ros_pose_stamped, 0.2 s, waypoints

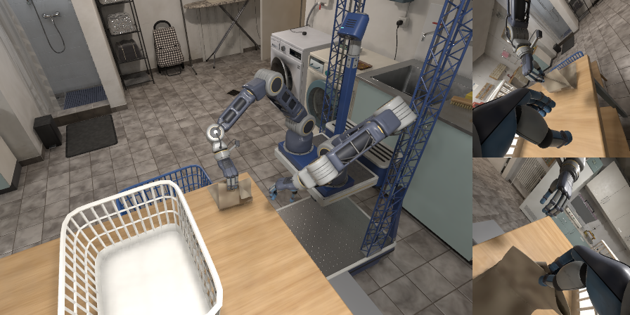R 691 133 1007, 0 13 -99, 0 99 13, 0, tips 12 32 106, 16 44 106, 2 41 107, -11 39 102. L 565 296 1033, 5 -7 -100, -64 76 -9, 48, tips 13 -9 105, 18 -69 106, 4 -69 106, -10 -70 102. Camera 980 925 1825, -28 -73 -63, -91 41 -6
right_pose: {position: {x: 0.6909, y: 0.1332, z: 1.0066}, orientation: {x: 0.001, y: 0.998, z: 0.064, w: 0.001}}
right_gripper: {position: 0.0000}
right_thumb: {thumb_x: 0.0122, thumb_y: 0.0320, thumb_z: 0.1056}
right_index: {index_x: 0.0157, index_y: 0.0438, index_z: 0.1058}
right_middle: {middle_x: 0.0020, middle_y: 0.0412, middle_z: 0.1069}
right_ring: {ring_x: -0.0108, ring_y: 0.0387, ring_z: 0.1018}
left_pose: {position: {x: 0.5650, y: 0.2957, z: 1.0331}, orientation: {x: -0.343, y: 0.939, z: -0.041, w: 0.014}}
left_gripper: {position: 0.0481}
left_thumb: {thumb_x: 0.0130, thumb_y: -0.0087, thumb_z: 0.1046}
left_index: {index_x: 0.0179, index_y: -0.0694, index_z: 0.1055}
left_middle: {middle_x: 0.0036, middle_y: -0.0693, middle_z: 0.1055}
left_ring: {ring_x: -0.0101, ring_y: -0.0698, ring_z: 0.1024}

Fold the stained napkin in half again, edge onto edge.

right_pose: {position: {x: 0.6927, y: 0.0646, z: 0.9831}, orientation: {x: 0.002, y: 0.980, z: 0.197, w: -0.001}}
right_gripper: {position: 0.0001}
right_thumb: {thumb_x: 0.0148, thumb_y: 0.0513, thumb_z: 0.0980}
right_index: {index_x: 0.0163, index_y: 0.0312, index_z: 0.1006}
right_middle: {middle_x: 0.0037, middle_y: 0.0338, middle_z: 0.1030}
right_ring: {ring_x: -0.0107, ring_y: 0.0390, ring_z: 0.1022}
left_pose: {position: {x: 0.5650, y: 0.2953, z: 1.0334}, orientation: {x: -0.343, y: 0.938, z: -0.041, w: 0.014}}
left_gripper: {position: 0.0483}
left_thumb: {thumb_x: 0.0131, thumb_y: -0.0086, thumb_z: 0.1046}
left_index: {index_x: 0.0178, index_y: -0.0696, index_z: 0.1055}
left_middle: {middle_x: 0.0037, middle_y: -0.0695, middle_z: 0.1056}
left_ring: {ring_x: -0.0101, ring_y: -0.0700, ring_z: 0.1024}
